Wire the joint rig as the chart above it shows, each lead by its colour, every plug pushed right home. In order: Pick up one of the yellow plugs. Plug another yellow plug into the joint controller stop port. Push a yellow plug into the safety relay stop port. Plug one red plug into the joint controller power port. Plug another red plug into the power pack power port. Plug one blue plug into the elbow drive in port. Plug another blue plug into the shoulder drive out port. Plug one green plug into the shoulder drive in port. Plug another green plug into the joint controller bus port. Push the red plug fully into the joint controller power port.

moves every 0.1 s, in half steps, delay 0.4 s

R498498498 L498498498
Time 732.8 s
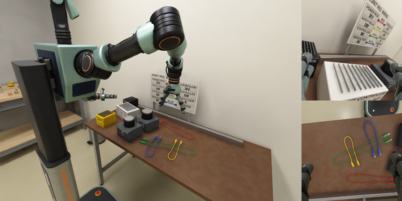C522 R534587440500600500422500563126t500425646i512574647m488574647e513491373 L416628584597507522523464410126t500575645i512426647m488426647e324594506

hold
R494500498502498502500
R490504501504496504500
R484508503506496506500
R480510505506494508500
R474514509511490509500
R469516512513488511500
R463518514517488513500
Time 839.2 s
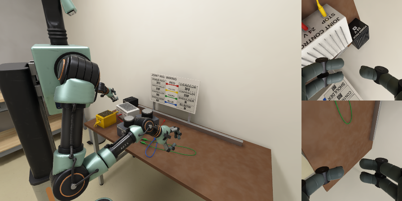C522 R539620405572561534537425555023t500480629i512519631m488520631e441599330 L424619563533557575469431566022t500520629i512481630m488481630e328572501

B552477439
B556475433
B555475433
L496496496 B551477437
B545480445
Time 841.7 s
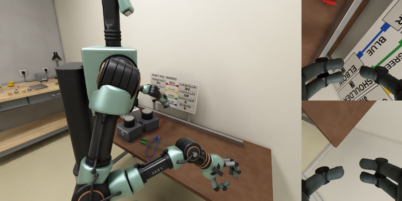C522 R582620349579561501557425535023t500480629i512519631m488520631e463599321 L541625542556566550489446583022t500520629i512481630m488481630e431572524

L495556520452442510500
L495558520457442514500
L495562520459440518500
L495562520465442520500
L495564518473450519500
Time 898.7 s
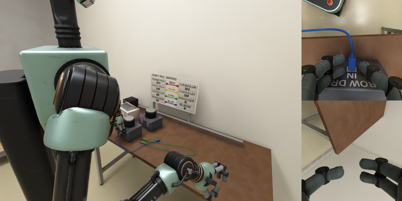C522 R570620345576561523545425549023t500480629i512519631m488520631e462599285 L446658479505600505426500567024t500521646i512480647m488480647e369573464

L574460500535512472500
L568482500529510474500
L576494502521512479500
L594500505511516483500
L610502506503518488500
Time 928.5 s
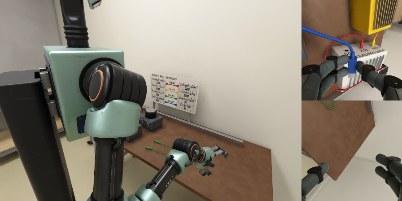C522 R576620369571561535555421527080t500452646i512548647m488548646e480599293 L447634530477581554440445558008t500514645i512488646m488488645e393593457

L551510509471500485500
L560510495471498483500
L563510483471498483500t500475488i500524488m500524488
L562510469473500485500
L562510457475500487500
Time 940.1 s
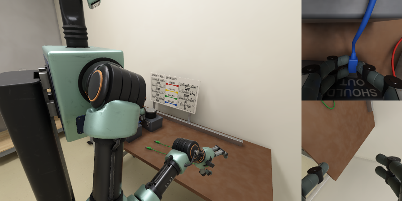C522 R575620369571561535555421527080t500452646i512548647m488548646e480599293 L481663527497600508430492571009t500515646i512489646m488488645e431590465

Li500509497m500508497
Lt500490496i500506498m500506498
L502500500t500496499i500502500m500502500
L500498498t500501500i500499500m500499500
L496498498498500498500t500502500i500498500m500498500
L492500496496502496500t500503500i500497500m500497500
L490502495496504494500i500497500m500497500
L490502493498502494500
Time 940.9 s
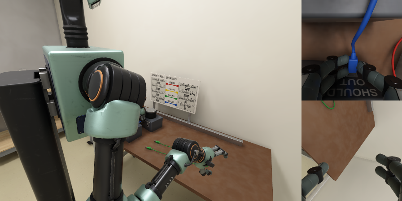C522 R575620369571561535555421527080t500452646i512548647m488548646e480599293 L481663527497600508430493571010t500516646i512488646m488488645e431590465

L490500493498502494500t500501499i500498500
L492500494496504494500i500498500m500499501
L494500496498502496500m500498501
L498500498500500498500
hold
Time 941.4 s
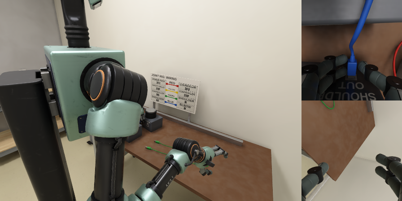C522 R576620370571561535555421527080t500452646i512548647m488548646e480599293 L480664526501600505431497572017t500519647i512484646m488485645e427591465

hold
Lt500495500i500504500m500504500
hold
Lt500495500i500504500m500504500
Lt500495500i500504500m500505500
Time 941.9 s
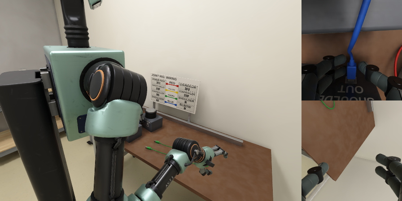C522 R576620370571561535555421527080t500452646i512548647m488548646e480599293 L479664526504600503432500573020t500520646i512483646m488483646e425591465

Lt500500499i500504500m500499500
Li500504501
Lt500498499i500500499m500502499
Lt500486495i500507497m500510497
Lt500478490i500513493m500517493
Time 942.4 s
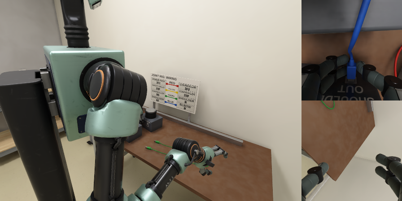C522 R576620370571561535555421527080t500452646i512548647m488548646e480599293 L479664526504600503432500573011t500515646i512487646m488486647e425591465

Lt500478490i500514494m500517493
Lt500478489i500514493m500518492
Lt500476487i500516492m500520491
Lt500474485i500518491m500523490
Lt500473484i500519491m500523489
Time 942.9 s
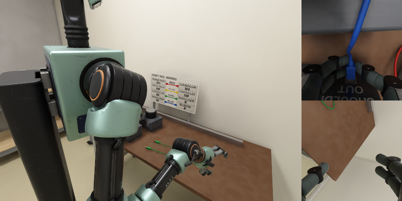C522 R576620370571561535555421527080t500452646i512548647m488548646e480599293 L479664526504600503432500573007t500512645i512491645m488486646e425591465

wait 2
L500496500500504500500
L498496502500508500500
L500498504500506500500
L504498504
L508496506
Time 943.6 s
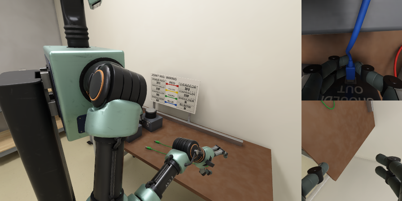C522 R575620370571561535555421527080t500452646i512548647m488548646e480599293 L479664526504600504432500573005t500511644i512491645m488486646e425591465

L511496509
L513496511
L515494513
L517494515
L517494517
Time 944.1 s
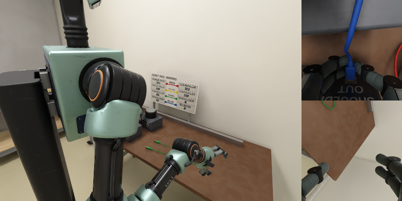C522 R575620369571561535555421527080t500452646i512548647m488548646e480599293 L479664526504600503435500576005t500511644i512491645m488486646e426590465

L517494517
hold
hold
L519492517
L521492519
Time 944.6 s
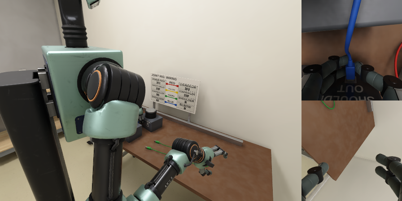C522 R575620369571561535555421527080t500452646i512548647m488548646e480599293 L479664526503600502435501576005t500511644i512491645m488486646e428589466

hold
L521492517
hold
hold
hold
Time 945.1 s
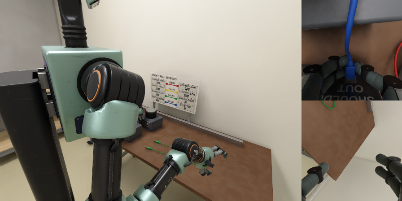C522 R575620369571561535555421527080t500452646i512548647m488548646e480599293 L479664527503600502435500576005t500511644i512491645m488486646e429589467

L510494503
L502496498
L502496496502500498500
hold
L502496498
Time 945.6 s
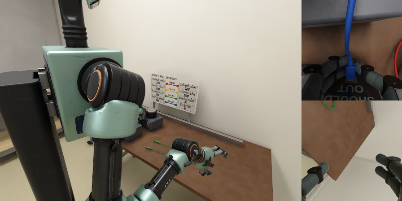C522 R575620369571561535555421527080t500452646i512548647m488548646e480599293 L480664527503600502435500576005t500511644i512491645m488486646e429589467

hold
hold
hold
L506496496 B500500501
L510496491500502500500 B500502503
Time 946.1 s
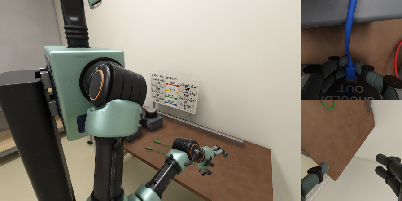C522 R576620370571561535555421527080t500452646i512548647m488548646e480599293 L480664527504600503435500576005t500511644i512491645m488486646e427590466

L517496487 B501504505
L523498481500504500500 B502505508
L531496476 B502507511
L538496470500506498500 B503509513
L542498468500506498500 B503510514
L548498463500506500500 B503511517
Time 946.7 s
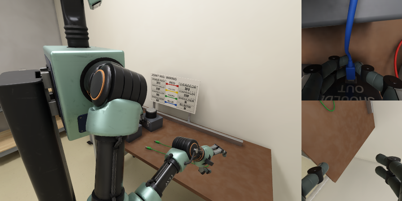C522 R575620372571561536555421528080t500452646i512548647m488548646e480599294 L480664527504600503435500576005t500511644i512491645m488486646e427590466

L554496459500508500500 B504512519
L556496457498508500500 B504513520
L560498455498508500500 B504514521
L562496451500510500500 B504515522
L563496449500510500500 B505516523
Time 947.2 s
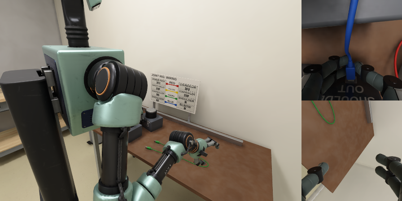C522 R572620385568561540553421531080t500452646i512548647m488548646e482599301 L480664527504600504435500576005t500511644i512491645m488486646e426592466

L564498451500510500500 B505516523
L562498453500508500500 B505515523
L560496453500508500500 B504514522
L558496455500508500500 B504514522
L556496457500508500500 B504514521
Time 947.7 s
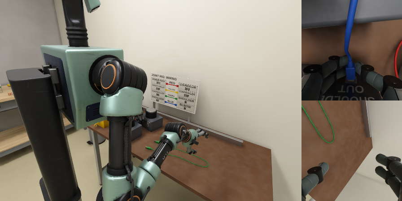C522 R567620405565561545550421535080t500452646i512548647m488548646e483599313 L480664527504600503435500576005t500511644i512491645m488486646e425592466

L552498459500508500500 B504513520
L544498464498508498500 B503511517
L540496466500506500500 B503511516
L534496470500504500500 B503510514
L527498477500504500500 B503508511
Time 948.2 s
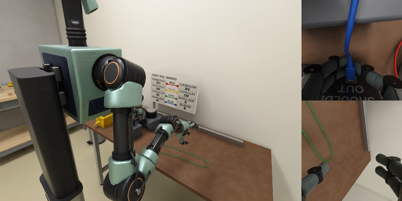C522 R560620423561561550547421539080t500452646i512548647m488548646e484599325 L480664527504600504435500576005t500511644i512492645m488486646e425591467

L519498481500504500500 B502506509
L511496487 B501504506
L506496492 B501502504
hold
hold
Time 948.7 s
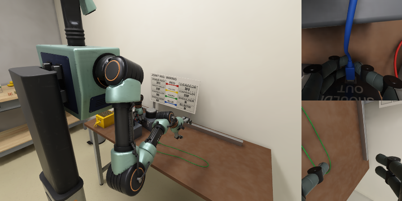C522 R555620434558561553545421541080t500452646i512548647m488548646e484598333 L480664527504600503435500576005t500511644i512492645m488486646e424589468

hold
R501522510498500508500t500506497i500493497m500493497 L498498498
R503548522497502518500t500510491i500488490m500488490
R502568538497502526500t500511489i500487487m500487487
R497578550498500530500t500513487i500488488m500488488
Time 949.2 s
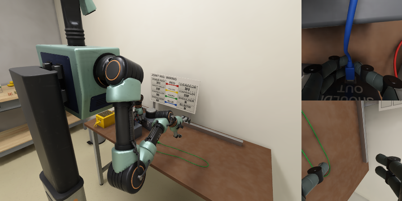C522 R554620437558561554545421542080t500452646i512548647m488548646e485598335 L480664527504600504434500576005t500510644i512491645m488486646e423588468

R489580559498498534500i500489493m500489493
R481574563500496536500t500506495i500490497m500490497
R472566570500494538500i500491498m500491498
R464554572502492538500t500502499i500494499m500494499
R456544578504492538500t500505500i500495499m500495499
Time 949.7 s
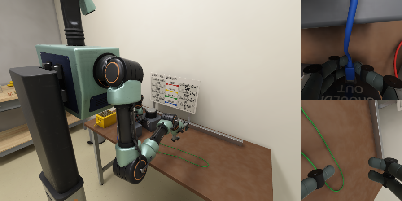C522 R554637446544573552560433543048t500467633i512531633m488531633e486602347 L480664527504600504434500575005t500510644i512492645m488486646e424588469

R452534579504490536500t500508500m500497500
R444524583506488536500t500505500i500498500
R440516581508488536500t500504500
R436506579508488534500t500499500
R434496580508486532500t500502499i500497499m500497499
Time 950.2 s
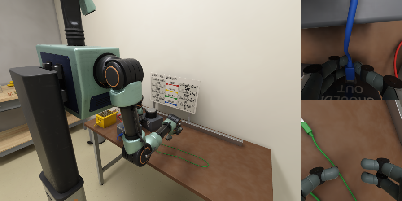C522 R545654467513582555577457547030t500474629i512521630m488521630e489605368 L480664527504600504434500575005t500510644i512492645m488486646e423588468

R432486576508486532500t500502500i500499500m500499500
R432480572508486532500t500503499i500498499m500498499
R430474570510486530500t500501500i500501500m500501500
R429468566509484528500
R431464558507486526500t500500501i500501501m500501501
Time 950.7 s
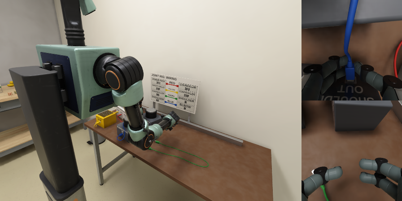C522 R527656490480577560581479554023t500478629i512518630m488518630e493602388 L480664527504600504434500575005t500510644i512492645m488486646e423588468

R436464549507488524500
R450470537507490518500
R463476526505492512500
R479498513502494508500
R492520502
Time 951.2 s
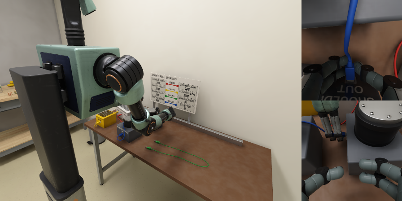C522 R508648508453563561577496564022t500480629i512519630m488519630e495595405 L480664527505600504434500575005t500510644i512491645m488486646e423588468

R502528496
R500524496
R500518498
R498518496
R498524494
